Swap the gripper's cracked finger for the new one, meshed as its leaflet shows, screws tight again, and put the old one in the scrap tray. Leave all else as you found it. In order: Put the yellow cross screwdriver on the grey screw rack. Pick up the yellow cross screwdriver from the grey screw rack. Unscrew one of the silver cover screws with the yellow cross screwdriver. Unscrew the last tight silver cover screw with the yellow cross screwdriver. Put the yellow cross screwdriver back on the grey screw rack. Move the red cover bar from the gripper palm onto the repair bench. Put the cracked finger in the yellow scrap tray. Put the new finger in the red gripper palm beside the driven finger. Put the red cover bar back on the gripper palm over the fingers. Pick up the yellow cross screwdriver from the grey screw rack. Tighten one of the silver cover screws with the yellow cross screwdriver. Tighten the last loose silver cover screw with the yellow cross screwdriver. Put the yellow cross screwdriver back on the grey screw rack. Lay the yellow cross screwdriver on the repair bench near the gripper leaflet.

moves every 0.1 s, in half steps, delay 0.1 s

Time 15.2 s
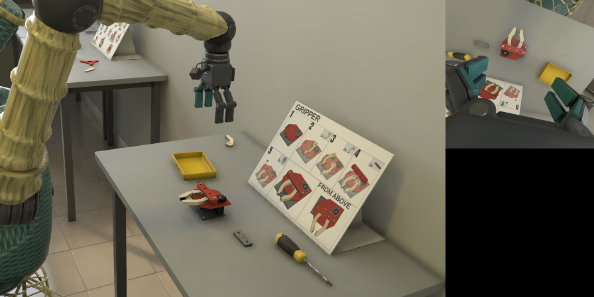C524 R502619578500600500454500589112e436534481

hold
B500500502
B500500507
B500500514
B500500521
R498500502 B500500528
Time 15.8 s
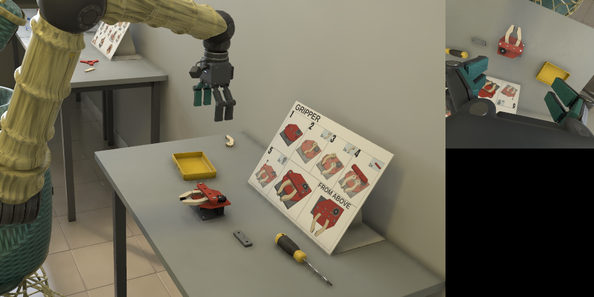C524 R501619582500600500451500587112e437534483

B500500535
B500500541
R501500504 B500500547
B500500553
R498500502 B500500559
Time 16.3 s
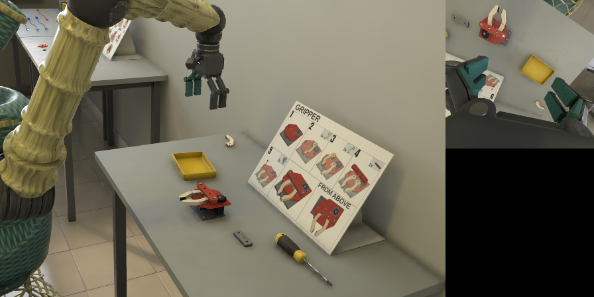C524 R495619606500600500438500579112e446534497

B500500563
B500500568
B500500572
R498500502 B500500575
B500500578
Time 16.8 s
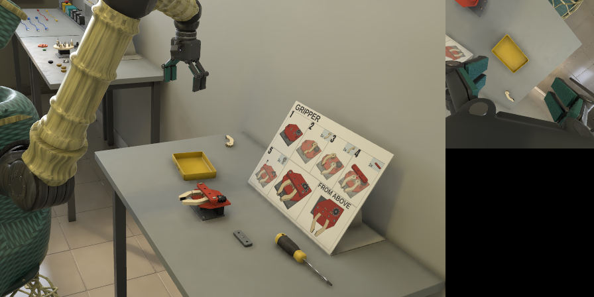C524 R476619642500600500420500561112e456534523

B500500580
B500500582
B500500583
B500500584
B500500584
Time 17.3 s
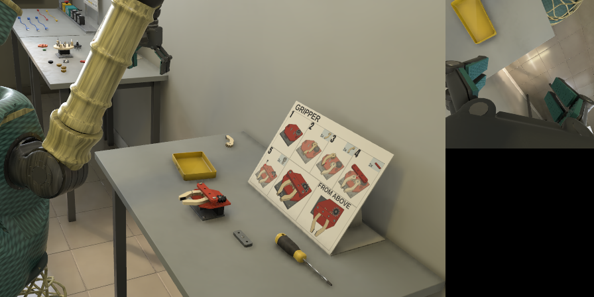C524 R445619674500600500407500536112e459534558

B500500583
B500500581
B500500579
B500500577
B500500574
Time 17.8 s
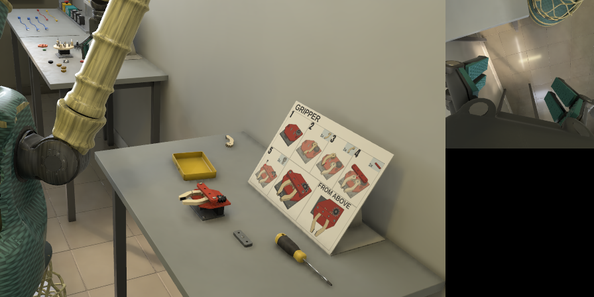C524 R398619701500600500400500503112e451534592

B500500571
B500500567
B500500562
B500500557
B500500551
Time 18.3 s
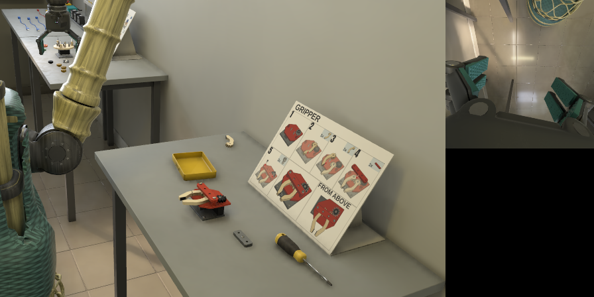C524 R358619709500600500403500477112e436534618

B500500545
R502498500 B500500539
B500500533
B500500526
B500500519
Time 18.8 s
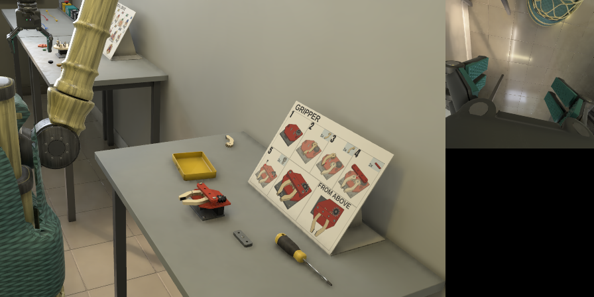C524 R333619709500600500407500463112e424534632

R502500500 B500500512
B500500505
hold
hold
B503500500
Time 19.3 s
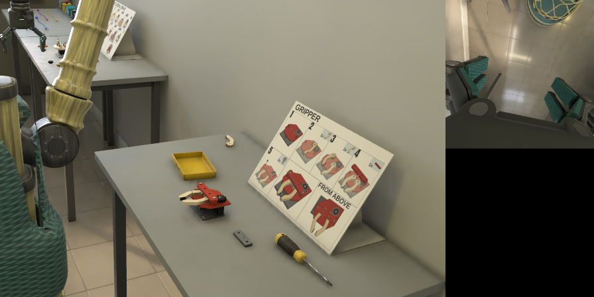C524 R329619708500600500408500460112e421534635

B511500500
B524500500
B537500500
B547500500
B555500499
